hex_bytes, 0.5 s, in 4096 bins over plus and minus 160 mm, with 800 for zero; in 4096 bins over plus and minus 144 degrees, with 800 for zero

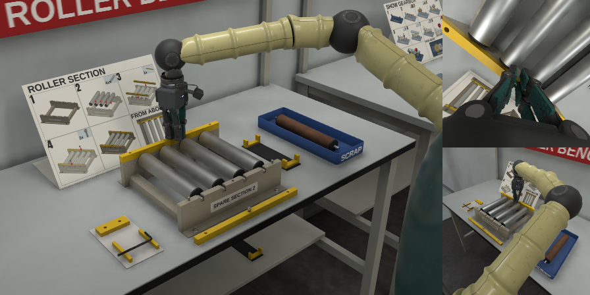R -135 668 1341, 0 100 0, -42 0 -91, 9. Camera 783, 0 47 88, 100 1 0

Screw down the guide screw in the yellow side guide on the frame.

7F485A8037FF7FE99FFFF
